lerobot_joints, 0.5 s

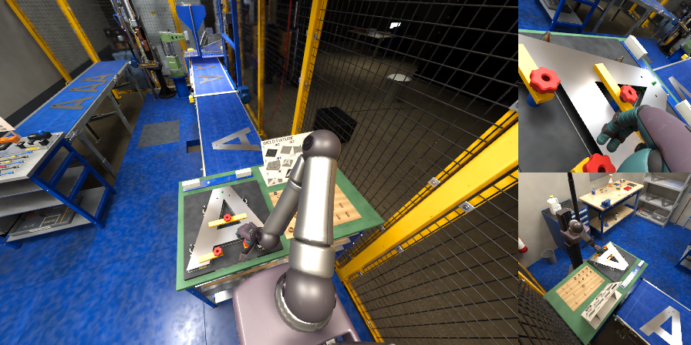R joints 28 60 31 142 -1 -46 -46, 345 93 95, 1 1 -100, 88 48 1, 48, tips 16 15 124, 24 78 125, 6 78 125, -10 40 66, -22 39 59. Torso joints 859. Base. Camera 19 130 895, 66 -20 -72, -29 -96 0
{"j1.pos": 28.1, "j2.pos": 60.0, "j3.pos": 30.7, "j4.pos": 142.2, "j5.pos": -0.5, "j6.pos": -46.1, "j7.pos": -46.1, "grip.pos": 50, "thumb_x.pos": 15.9, "thumb_y.pos": 14.7, "thumb_z.pos": 124.2, "index_x.pos": 24.1, "index_y.pos": 77.8, "index_z.pos": 124.9, "middle_x.pos": 6.1, "middle_y.pos": 78.0, "middle_z.pos": 125.4, "ring_x.pos": -9.7, "ring_y.pos": 40.1, "ring_z.pos": 65.8, "little_x.pos": -21.5, "little_y.pos": 39.4, "little_z.pos": 59.4, "t1.pos": 859.0, "forward.pos": 0.0, "left.pos": 0.0, "turn_left.pos": 0.0}

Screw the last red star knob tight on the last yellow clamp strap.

{"j1.pos": 52.0, "j2.pos": 72.1, "j3.pos": 52.0, "j4.pos": 122.5, "j5.pos": -43.9, "j6.pos": 25.1, "j7.pos": -75.0, "grip.pos": 49, "thumb_x.pos": 13.9, "thumb_y.pos": 16.6, "thumb_z.pos": 124.3, "index_x.pos": 24.1, "index_y.pos": 77.7, "index_z.pos": 124.9, "middle_x.pos": 6.8, "middle_y.pos": 78.6, "middle_z.pos": 125.4, "ring_x.pos": -9.8, "ring_y.pos": 40.0, "ring_z.pos": 65.7, "little_x.pos": -21.4, "little_y.pos": 39.4, "little_z.pos": 59.4, "t1.pos": 859.7, "forward.pos": 0.0, "left.pos": 0.0, "turn_left.pos": 0.0}
